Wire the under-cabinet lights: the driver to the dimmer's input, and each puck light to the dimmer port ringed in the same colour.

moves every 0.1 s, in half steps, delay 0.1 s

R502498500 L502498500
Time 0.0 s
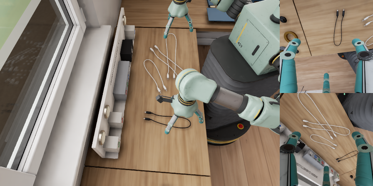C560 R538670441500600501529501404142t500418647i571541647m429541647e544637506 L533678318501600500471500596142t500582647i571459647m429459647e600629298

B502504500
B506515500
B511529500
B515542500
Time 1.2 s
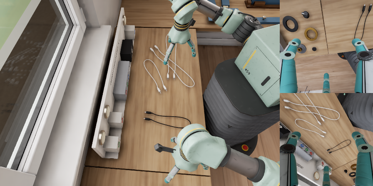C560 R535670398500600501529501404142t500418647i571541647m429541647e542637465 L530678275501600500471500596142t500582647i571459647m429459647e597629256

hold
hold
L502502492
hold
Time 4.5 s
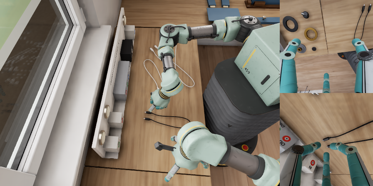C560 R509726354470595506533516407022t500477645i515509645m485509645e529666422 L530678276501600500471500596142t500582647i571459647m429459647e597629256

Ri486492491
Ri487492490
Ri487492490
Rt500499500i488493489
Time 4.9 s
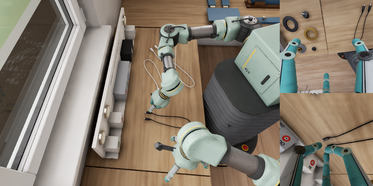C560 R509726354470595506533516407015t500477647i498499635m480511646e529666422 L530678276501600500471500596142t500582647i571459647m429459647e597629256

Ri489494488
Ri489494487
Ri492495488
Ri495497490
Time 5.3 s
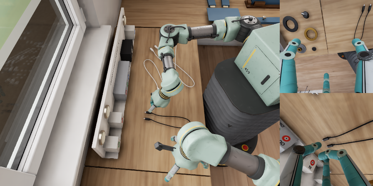C560 R509726354470595506533516407026t500476647i487492623m480512646e529666422 L530678276501600500471500596142t500582647i571459647m429459647e597629256

Ri497498492
Ri499499493
Ri499500494
Ri500500494
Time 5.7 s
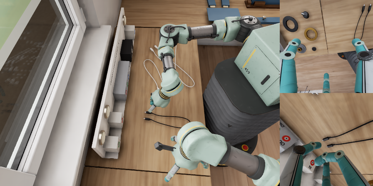C560 R509726354470595506533516407030t500476647i481489612m480512646e529666422 L530678276501600500471500596142t500582647i571459647m429459647e597629256

Ri500500494
Ri500500494
Ri500500494
Ri500500494
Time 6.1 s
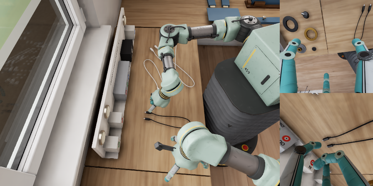C560 R509726354470595506533516407030t500476647i481489604m480512646e529666422 L530678276501600500471500596142t500582647i571459647m429459647e597629256

R502496502i501501494
R502494504i501501495
hold
hold
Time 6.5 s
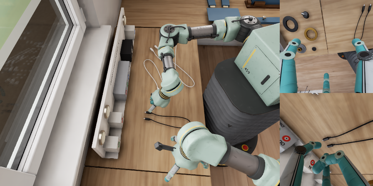C560 R509725354470595506533516407029t500476647i482490596m480512646e529665422 L530678276501600500471500596142t500582647i571459647m429459647e597629256

hold
R502498502
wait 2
R496524500500500502500e500512494
R492550498500502504500e502518490
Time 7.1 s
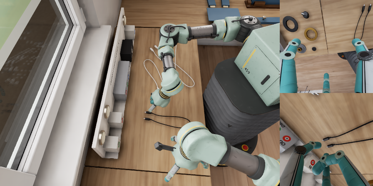C560 R509725354470595506533516407029t500476647i482490595m480512646e529665422 L530678276501600500471500596142t500582647i571459647m429459647e597629256

R488572498500502506500
R486574498500502508500
R492572500
R496560500
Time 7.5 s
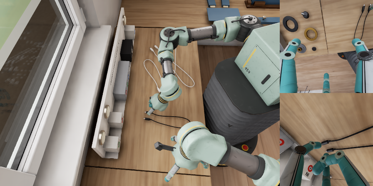C560 R506738353467594506531517407029t500476647i482490595m480512646e530671420 L530678276501600500471500596142t500582647i571459647m429459647e597629256

R498542500e502524492
R500528500
hold
hold
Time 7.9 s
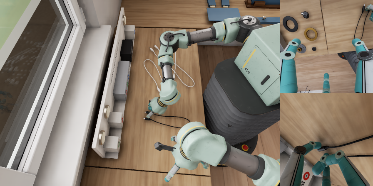C560 R506744353466594506531518407029t500476647i482490595m480512646e530674419 L530678276501600500471500596142t500582647i571459647m429459647e597629256

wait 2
R502502502
R502504502
R502506502
R502506502
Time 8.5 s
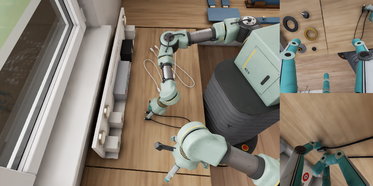C560 R506744353466594506531518407029t500476647i482490595m480512646e530675419 L530678276501600500471500596142t500582647i571459647m429459647e597629256

R502504502
hold
hold
Rt500489499m507496501
hold
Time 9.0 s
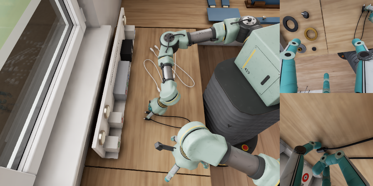C560 R506745353466594506531518407030t500473646i482490595m480511647e530675419 L530678276501600500471500596142t500582647i571459647m429459647e597629256

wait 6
R502506506502500498500
hold
hold
R502504506
R502502506
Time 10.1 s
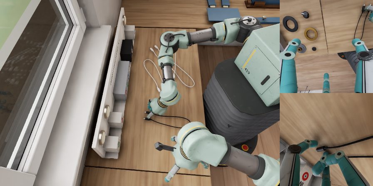C560 R506744353465594505532517407034t500465645i482490595m482509648e530675419 L530678276501600500471500596142t500582647i571459647m429459647e597629256

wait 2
Rt500494498m500501499
Rt500515497m498502499
Rt500517500m503500499
Rt500516500m508497501
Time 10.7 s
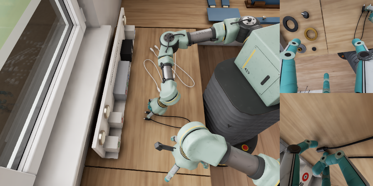C560 R506745353466594506531517407030t500471644i482490595m481509647e530675419 L530678276501600500471500596142t500582647i571459647m429459647e597629256

Rt500516498
Rt500517496
Rt500515496
Rt500513495
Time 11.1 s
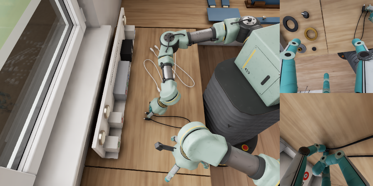C560 R506744353465594506531517407016t500491643i482490595m484509650e530675419 L530678276501600500471500596142t500582647i571459647m429459647e597629256

Rt500518490
Rt500520489m506497498
Rt500520488
Rt500515490
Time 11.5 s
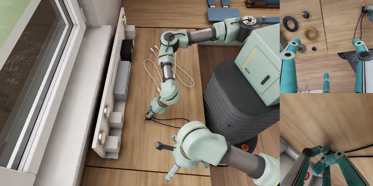C560 R506744353465594505531517407017t500507636i482490595m481512651e530674420 L530678277501600500471500596142t500582647i571459647m429459647e597629256

Rt500502497
Rt500491505
Rt500488507
R504504506t500491506
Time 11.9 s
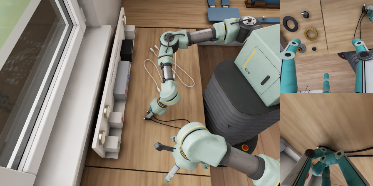C560 R506744352465594505532517407014t500506635i482490595m484508650e530675419 L530678276501600500471500596142t500582647i571459647m429459647e597629256

R504494506t500491504
R502480504t500489504
R500468504t500489502
R502462502m503499500
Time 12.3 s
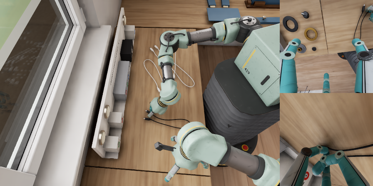C560 R506743353466594506532517407010t500495640i482490595m489507649e530674419 L530678276501600500471500596142t500582647i571459647m429459647e597629256

R502470502t500503500m502499500
R502480502t500506500
Rt500506501
Rt500502501
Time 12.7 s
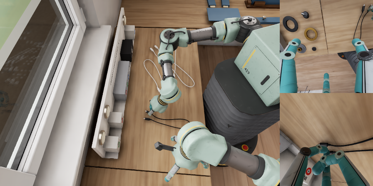C560 R506739353466594506532518407007t500497640i482490595m491506649e530671420 L530678276501600500471500596142t500582647i571459647m429459647e597629256

Rt500501501
hold
Rt500490502m493504500
Rt500489502
Rt500489502m492503500
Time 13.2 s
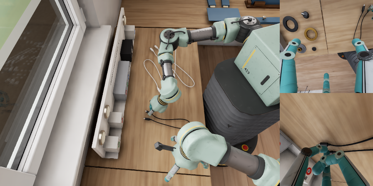C560 R506738353466594506532518407015t500490642i482490595m486509649e530671420 L530678276501600500471500596142t500582647i571459647m429459647e597629256

Rt500489501m493503499
Rt500489500m496502498
Rt500489500m498501498
Rt500489499
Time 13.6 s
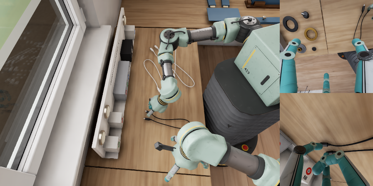C560 R506738353466594506532518407028t500476643i482490595m481511647e530671420 L530678276501600500471500596142t500582647i571459647m429459647e597629256

Rt500488500
Rt500487500
Rt500487500
hold
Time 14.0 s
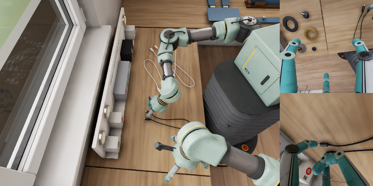C560 R506738353466594506532518407039t500461643i482490595m480511646e530671420 L530678276501600500471500596142t500582647i571459647m429459647e597629256

Rt500495499
hold
Rt500500499
hold
Rt500502499
Rt500519497
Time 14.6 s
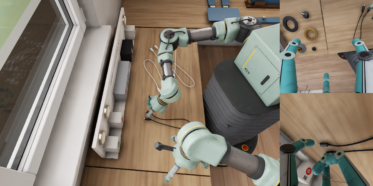C560 R506738353466594506532518407042t500456642i482490595m480511646e530671420 L530678276501600500471500596142t500582647i571459647m429459647e597629256

hold
hold
hold
hold
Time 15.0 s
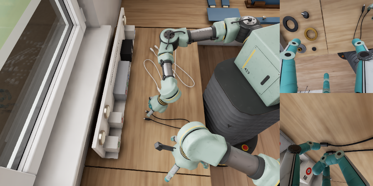C560 R506738353466594506532518407029t500475639i482490595m480511646e530671420 L530678276501600500471500596142t500582647i571459647m429459647e597629256

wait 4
R502502502492510502500
R500504502484520506500
R500508502476528508500
R500508500474530508500
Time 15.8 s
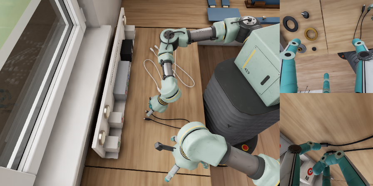C560 R506739353465594504526514404029t500475639i482490595m480511646e530672421 L530678276501600500471500596142t500582647i571459647m429459647e597629256

R500508500474532508500
R500508500476530508500
R500514502482522506500
R500520502
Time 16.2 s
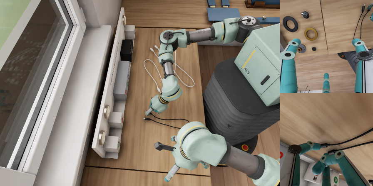C560 R505741353461592497509501400029t500475639i482490595m480511646e530677425 L530678276501600500471500596142t500582647i571459647m429459647e597629256

R502522502494506502500
R500518502
hold
R502504502500500500500
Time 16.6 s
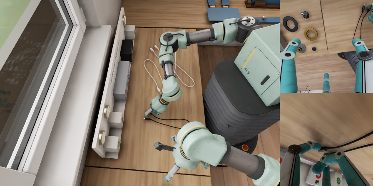C560 R505744353460592496505497400029t500475639i482490595m480511646e531682426 L530678276501600500471500596142t500582647i571459647m429459647e597629256

hold
hold
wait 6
Rt500512502m507496501
Rt500509505
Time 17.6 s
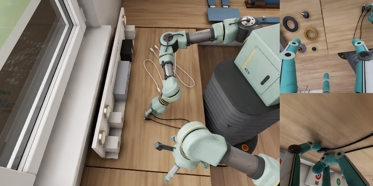C560 R505745353460592496505498400029t500476639i482490595m481511646e531682426 L530678276501600500471500596142t500582647i571459647m429459647e597629256

Rt500510503m507496501
Rt500513499m508495499
Rt500516497m507496499
Rt500514496m509493498
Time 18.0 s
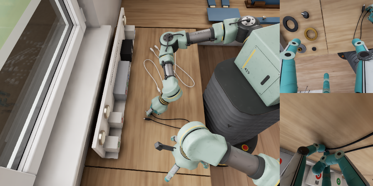C560 R505744353460591496505498400015t500489643i482490595m487510649e531681426 L530678276501600500471500596142t500582647i571459647m429459647e597629256

Rm509489496
Rm510486495
Rt500508495
hold
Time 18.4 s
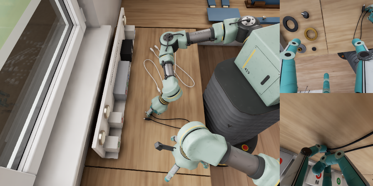C560 R505744353460591496505497400014t500493644i482490595m487512651e531681426 L530678276501600500471500596142t500582647i571459647m429459647e597629256

hold
R500494500
R500486500
R500476500e496480498
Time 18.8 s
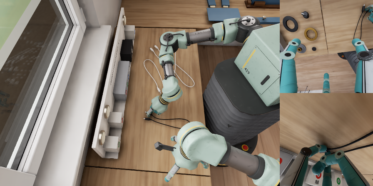C560 R505744353460592496505498400014t500492644i482490595m488512651e531681426 L530678276501600500471500596142t500582647i571459647m429459647e597629256

R502464502
R502444502
R500430502
R500440500
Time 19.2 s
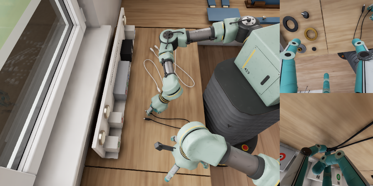C560 R505737353460592496505497400014t500492644i482490595m488512651e530675426 L530678276501600500471500596142t500582647i571459647m429459647e597629256

hold
hold
R502494502
R502496502
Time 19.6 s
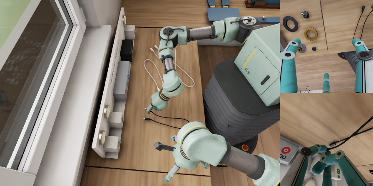C560 R505732353460592496505498400014t500492644i482490595m488512651e530673426 L530678276501600500471500596142t500582647i571459647m429459647e597629256

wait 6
R502484504500498500500
R500470506502496498500
R500446516502492498500
R498428528504490498500
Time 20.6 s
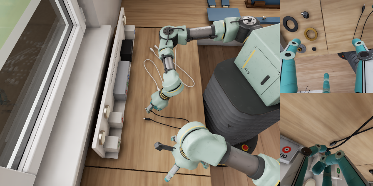C560 R505730353460592496506498400014t500492644i482490595m488512651e530670427 L530678276501600500471500596142t500582647i571459647m429459647e597629256

R496416550504488496500
R494414572506486494500
R489426594506484494500
R485440608506482494500
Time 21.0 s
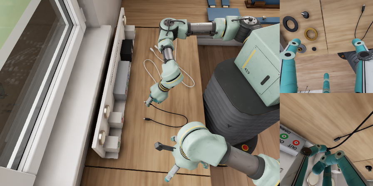C560 R504719359462592496512500401014t500492644i482490595m488512651e530663433 L530678276501600500471500596142t500582647i571459647m429459647e597629256

R481460616506482494500
R477472620506482494500
R475490622508482496500
R471502624508484496500
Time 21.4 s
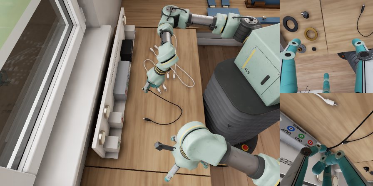C560 R501712377466594495522503402014t500492644i482490595m488512651e533658450 L530678277501600500471500596142t500582647i571459647m429459647e597629256

R469516624508484496500
R467526620506484494500e539510586
R465540614506484494500
R463550606506484494500
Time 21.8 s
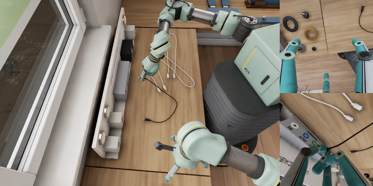C560 R496714398469595496532506405014t500492644i482490595m488512651e540659469 L530678277501600500471500596142t500582647i571459647m429459647e597629256

R463558590506484496500
R463558574506486496500
R470548552506488498500
R480536534
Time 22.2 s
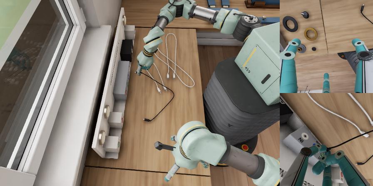C560 R491723411472596496539507408014t500492644i482490595m488512651e544662475 L530678277501600500471501596142t500582647i571459647m429459647e597629256

R490520516
hold
R500502502
hold
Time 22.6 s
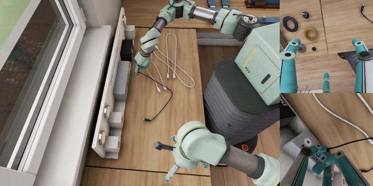C560 R488728415473596497542509410014t500492644i482490595m488512651e545665476 L530678277501600500471500596142t500582647i571459647m429459647e597629256

hold
hold
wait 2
R502496496
hold
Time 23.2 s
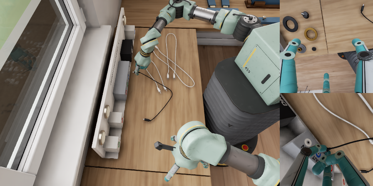C560 R488728415473596497542509410014t500492644i482490595m488512651e545665476 L530678277501600500471500596142t500582647i571459647m429459647e597629256

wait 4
R502496500
hold
hold
hold
R502498504
R502500508
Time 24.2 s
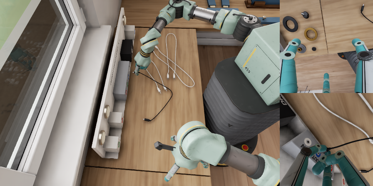C560 R488728415472596497542509410014t500492644i482490595m488512651e544665475 L530678277501600500471500596142t500582647i571459647m429459647e597629256

R502504514
R500506520500500498500
R498510526
R496512532
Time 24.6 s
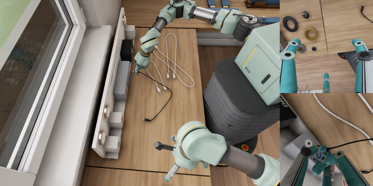C560 R487729417473596497542509410014t500492644i482490595m488512651e545665476 L530678277501600500471500596142t500582647i571459647m429459647e597629256

R494512534
R490512534500500498500
R484510528
R482506522
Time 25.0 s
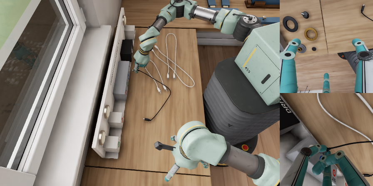C560 R486731422474596497542508410014t500492644i482490595m488512651e547666479 L530678277501600500471500596142t500582647i571459647m429459647e597629256

R484504514
R488500508
hold
R498498500
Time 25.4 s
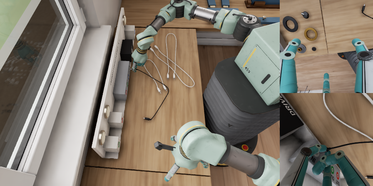C560 R483732425474597497542508410014t500492644i482490595m488512651e547667479 L530678277501600500471500596142t500582647i571459647m429459647e597629256

hold
hold
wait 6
R500496500
hold
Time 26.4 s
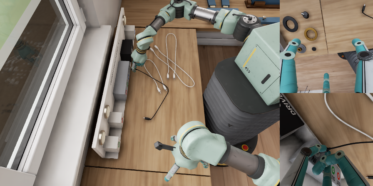C560 R483733425474597497542508410014t500492644i482490595m488512651e547667478 L530678277501600500471500596142t500582647i571459647m429459647e597629256

R498494500
R496494500
R494494500
R492496500
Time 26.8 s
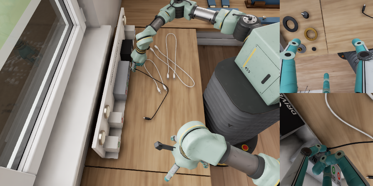C560 R482732425474597497542508410014t500492644i482490595m488512651e547667478 L530678277501600500471500596142t500582647i571459647m429459647e597629256

R492496500
R492496500
R490496500
R490496500
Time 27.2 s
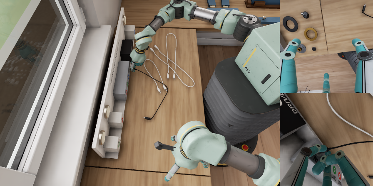C560 R481732425475597497542508410014t500492644i482490595m489512651e546667477 L530678277501600500471500596142t500582647i571459647m429459647e597629256

hold
R494496500
hold
hold
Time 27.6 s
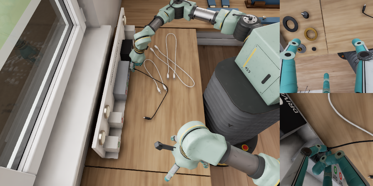C560 R480732425475597497542508410013t500492644i482490595m491513650e546667477 L530678277501600500471500596142t500582647i571459647m429459647e597629256

hold
hold
hold
hold
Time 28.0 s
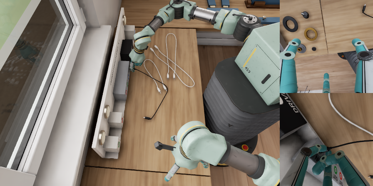C560 R480732425475597497542508410013t500492644i482490595m491513650e546667477 L530678277501600500471500596142t500582647i571459647m429459647e597629256

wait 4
R496496500
R494496500
hold
R492496500
hold
hold
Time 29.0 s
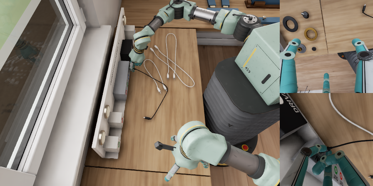C560 R480732425475597497542508410013t500493644i482490595m492514650e545667477 L530678277501600500471500596142t500582647i571459647m429459647e597629256

hold
hold
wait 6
R496496498498504502500
R496496498498508502500
